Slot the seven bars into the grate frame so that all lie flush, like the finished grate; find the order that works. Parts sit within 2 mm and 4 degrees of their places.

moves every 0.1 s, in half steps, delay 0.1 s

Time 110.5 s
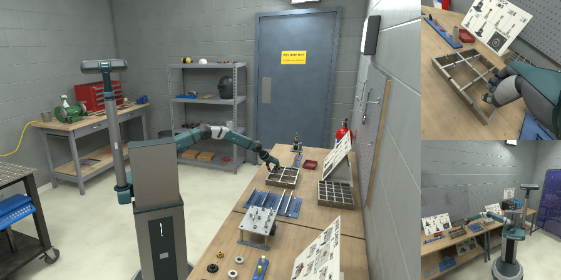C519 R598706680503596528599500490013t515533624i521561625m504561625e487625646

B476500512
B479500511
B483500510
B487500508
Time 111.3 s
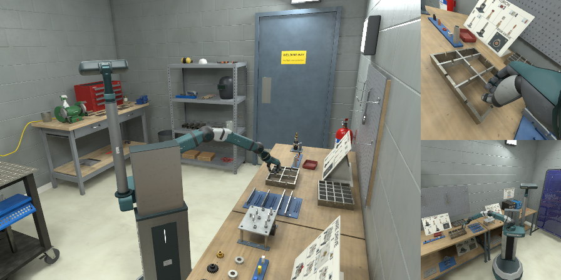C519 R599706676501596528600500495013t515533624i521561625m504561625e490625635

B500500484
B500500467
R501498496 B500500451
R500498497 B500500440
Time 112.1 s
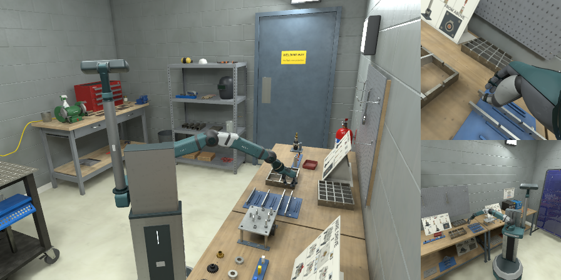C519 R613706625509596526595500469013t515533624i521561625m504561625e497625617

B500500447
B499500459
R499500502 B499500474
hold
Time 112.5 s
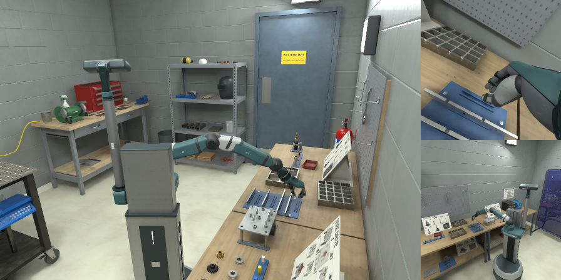C519 R615706596512596525589500455013t515533624i521561625m504561625e500625603

R499498504
hold
hold
R497500500
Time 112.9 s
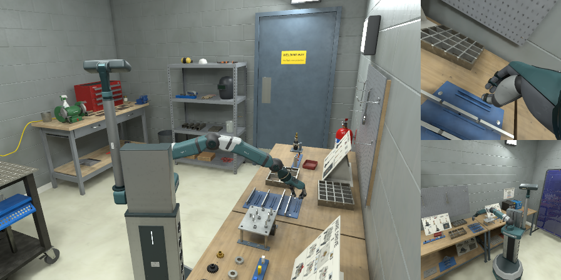C519 R615706595513596525589500454013t515533624i521561625m504561625e500625602

R486504512500498500500
R472512524500496500500
R461526535497494500500
R457540537499492502500
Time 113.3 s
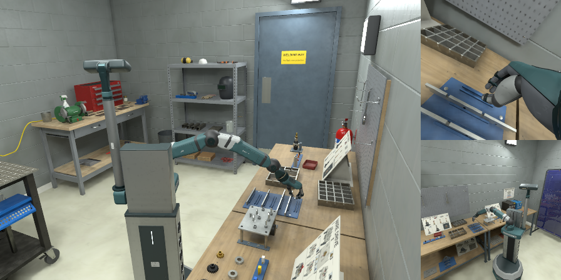C519 R611708599512596525590500456013t515533624i521561625m504561625e498621603

R471550525
R488550509
R499540502500500500500
R500528500
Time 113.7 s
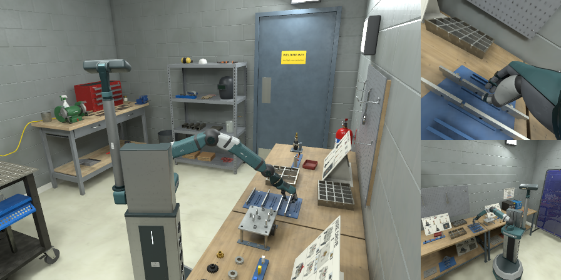C519 R606718603511596524591500459013t515533624i521561625m504561625e498620605

R500512500
R500504500
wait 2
Rt500504500i500497500m500496500
hold
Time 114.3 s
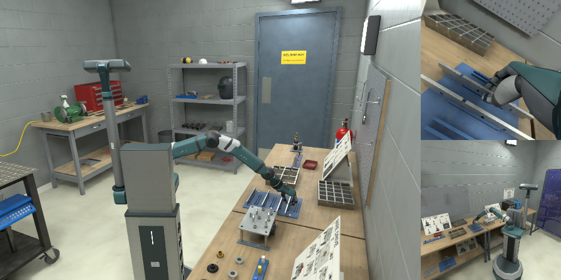C519 R606721603511596524591500459013t515533624i521561625m504561625e499623605

Rt500504500i500496500m500496500
Rt500504500i500496500m500496500
Rt500504500i500496500m500496500
Rt500499500i500496500m500501500
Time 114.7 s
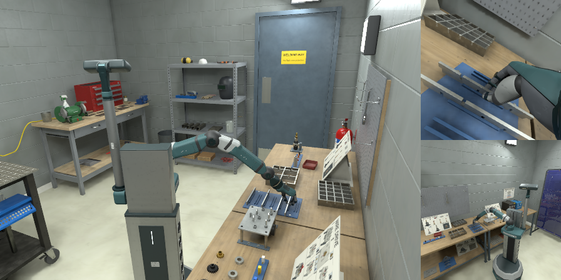C519 R606721603511596524591500459005t515537624i521557625m504557625e499623605

Rt500503498i500499499m500499499
Rt501511496i500495498m500497498
Rt502518493i500492496m500494497
Ri499490496
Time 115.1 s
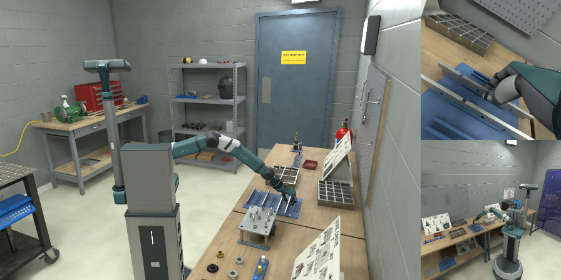C519 R606721603511596524591500459003t515538624i521556625m504556625e499623605

Rm500494497
hold
hold
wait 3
R500482500
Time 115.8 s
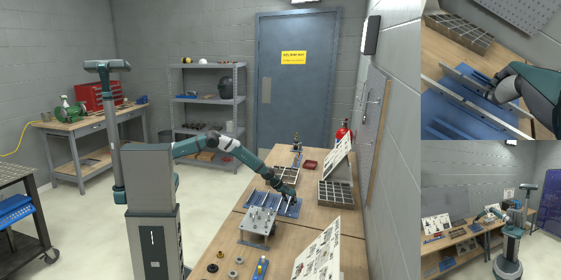C519 R606721603511596524591500459001t515540623i520556625m504556625e499623605

R500462500
R500434500
R497414500499498502500
R483420509492488507500
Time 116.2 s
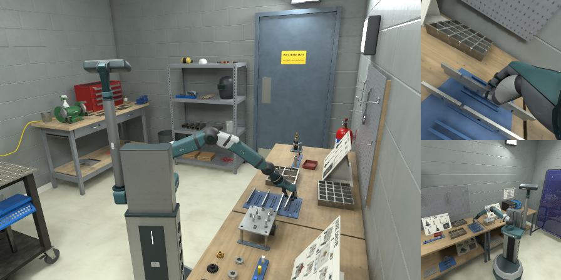C519 R606711603511596524591500459001t515540623i520556625m504556625e497618605

R470442520486478512500
R463464525482472514500
R462480527482470514500
R462488527484470515500t501514495
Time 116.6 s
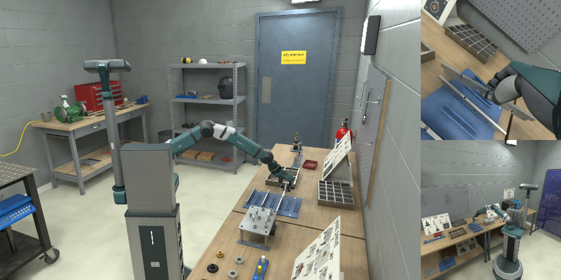C519 R599701606500599515597504474001t516540623i520556625m504555625e492609607

R462492527484468515500
R464490528484468515500
R462490527485468514500
R462490527486468515500
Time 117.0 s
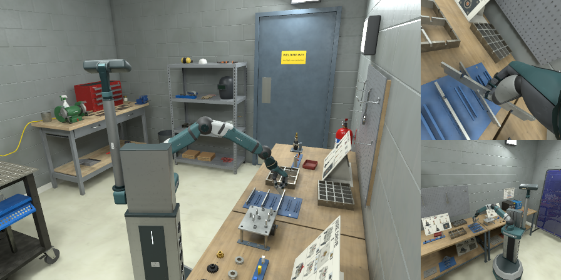C519 R591699611487599501599513497001t515540624i520556625m504555625e490605610

R462490527486468515500
R462490527488468513500
R461490525488468513500
R461492525488466513500
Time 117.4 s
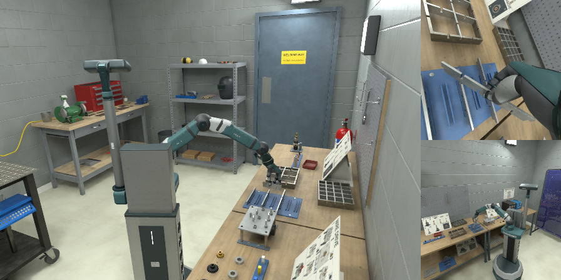C519 R582698616479597487595523519001t515540624i520556625m504555625e487601613

R462490527489466514500
R462490527489466514500
R462492527490466513500
R461492525490466513500
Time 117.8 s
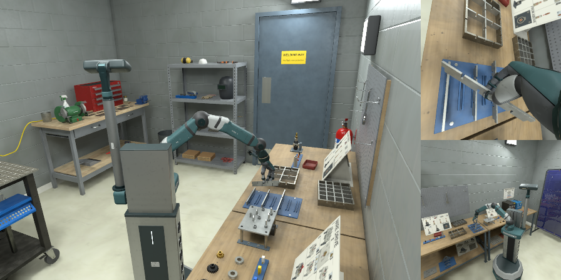C519 R574696621475593472585535540001t515540624i520556625m504555625e485599615

R462492524490466513500
R462492524492466511500
R462490524493466512500
R461490525493466512500
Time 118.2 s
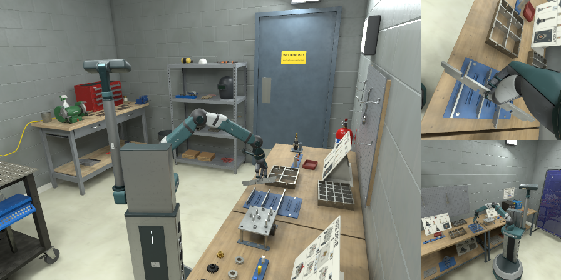C519 R565695626476588460569545558001t515540624i520556625m504555625e482596618

R461494525493464512500
R460494523493464512500
R463494522495466514500
R461498521495466514500t500514495i500489496
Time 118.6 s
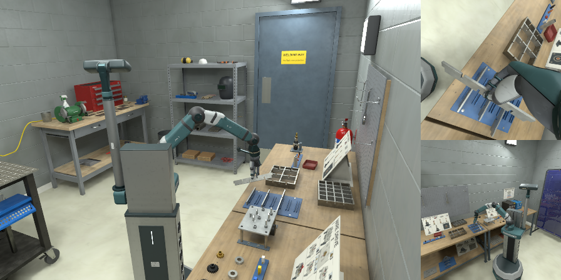C519 R557693630481584449547553571001t515540624i520556625m504556625e479593621

R462498524496464512500
R460498523496464512500
R461498521496466512500
R461500521496466512500
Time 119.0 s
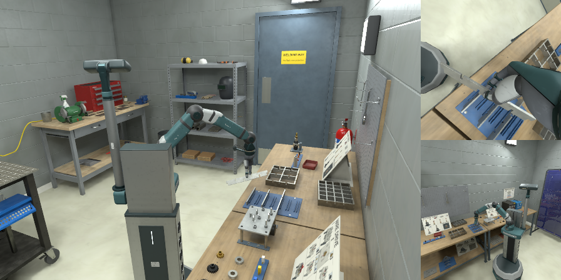C519 R549693635488581442521559578001t515540624i521556625m504556625e477592624

R461500521498464513500
R461500521498464513500
R461500521498466513500
R461502521499466512500
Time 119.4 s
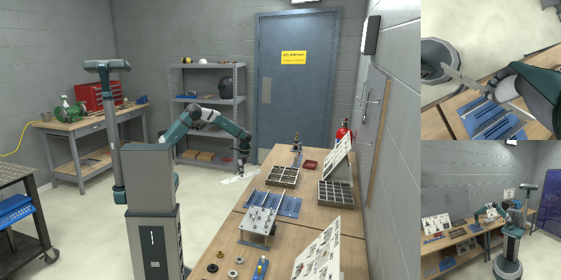C519 R541693639497579439494561579001t515540624i521556625m504556625e474590627

R463502519499464512500
R463502519499464514500
R461502518499464514500
R461502518500466513500
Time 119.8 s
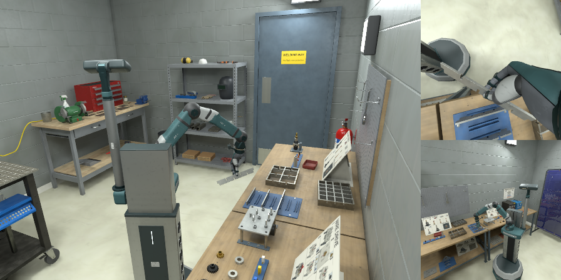C519 R533694644507579438468560573001t515540624i521556625m504556625e472589630

R464502518500466513500
R464504518500464513500
R464504518502466514500
R461502518502466514500
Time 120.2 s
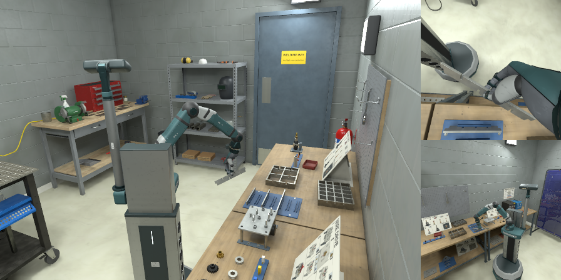C519 R526695648515580442444555562001t515540624i521556625m504556625e470588633

R462502517502466514500
R465504516502466514500
R465504516501466516500
R464504518502466517500
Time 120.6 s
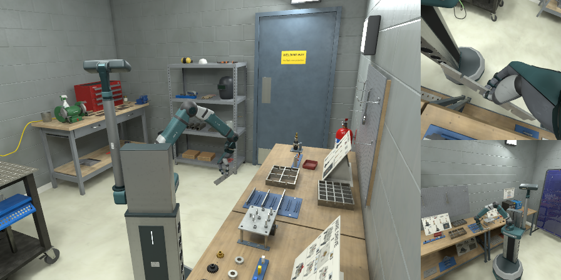C519 R518696652521583448424548545001t515540624i521556625m504556625e468587636

R464504518504466515500
R465504516504466515500
R465504516504466515500
R464504515502466517500
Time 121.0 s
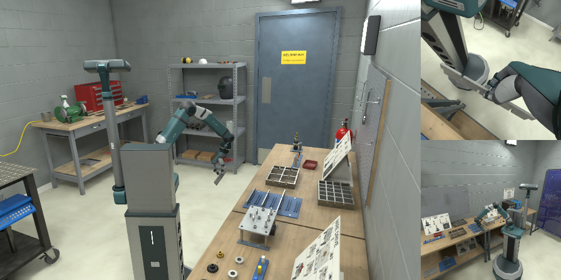C519 R510698656525586456410538524001t515540624i521556625m504556625e466587639

R465504516504466518500
R468504516504466518500
R466504515504468518500
R465504516504468518500
